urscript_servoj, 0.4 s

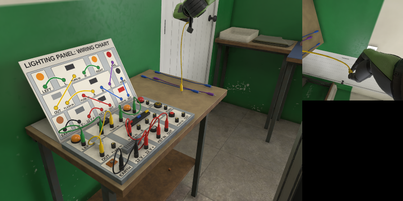R joints -39 74 117 -111 59, 217 -598 1161, -62 -66 -42, 69 -72 10, 0, tips 15 37 125, 15 58 127, 7 45 63, -10 43 55. Torso joints 937. Camera 546 452 1332, -14 -87 -47, -99 15 1
servoj([-0.6746, 1.2991, 2.0436, -1.9357, 1.0275])
rq_move(255)
set_thumb([0.015, 0.037, 0.125])
set_index([0.015, 0.058, 0.127])
set_middle([0.007, 0.045, 0.063])
set_ring([-0.010, 0.043, 0.055])
set_torso([0.937])

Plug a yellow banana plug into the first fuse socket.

servoj([-0.7681, 1.4654, 2.0326, -1.9253, 1.1567])
set_thumb([0.017, 0.054, 0.119])
set_index([0.018, 0.040, 0.121])
set_ring([-0.010, 0.044, 0.055])
set_torso([0.940])
